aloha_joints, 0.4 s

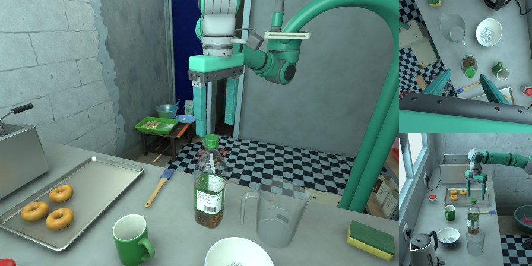R joints -51 109 -86 57 -75 104 -40, 183 702 1215, -1 -2 -100, 47 88 -2, 90. Camera 51 1185 1434, 31 -85 -44, -94 -34 1
[-0.897, 1.910, -1.499, 1.001, -1.303, 1.823, -0.706, 0.70]

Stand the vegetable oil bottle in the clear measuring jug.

[-0.926, 1.908, -1.513, 0.946, -1.324, 1.811, -0.703, 0.70]
